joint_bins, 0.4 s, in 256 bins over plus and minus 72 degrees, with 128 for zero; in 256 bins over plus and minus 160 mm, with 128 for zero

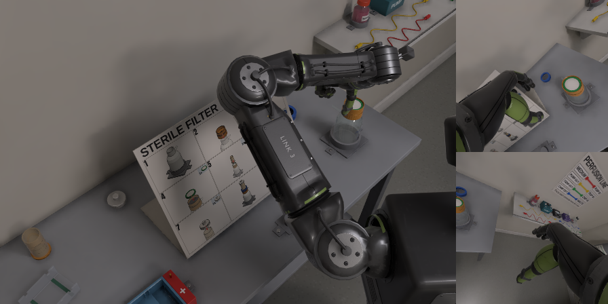R joints 104 51 -67 94 -97 91 -152, 520 -246 1111, 0 1 -100, 97 25 0, 96, tips 15 -12 123, 21 106 124, 4 106 125, -13 107 122, -28 104 102. L joints 124 30 -107 112 81 -92 107, 476 127 1014, 2 1 -100, -86 -50 -3, 60, tips 15 -9 125, 24 -84 126, 6 -84 125, -10 -40 66, -22 -39 59. Torso joints 330. Base. Camera -332 417 1792, 64 -2 -76, -4 -100 0

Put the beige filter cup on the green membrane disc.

128 128 128 128 128 128 128 255 128 128 128 128 128 128 128 128 128 128 128 128 128 128 128 141 141 132 128 138 120 114 159 128 128 128 128 128 128 128 128 128 128 128 128 128 128 128 128 128 128 128
